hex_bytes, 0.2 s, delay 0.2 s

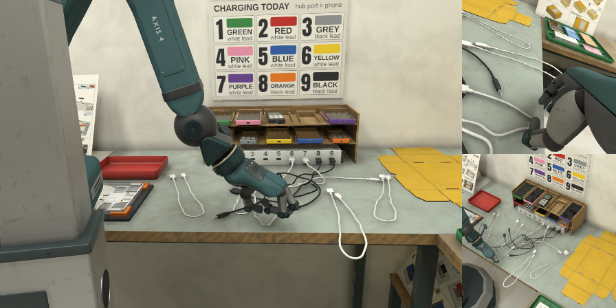R 68 336 689, 12 95 30, 91 2 -41, 15, tips 17 26 106, 17 68 108, 6 44 74. Base. Camera 1178, -1 29 96, 100 3 0

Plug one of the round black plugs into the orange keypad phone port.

84581A7D28B46E66BAD96800800800800800800800800800800800800
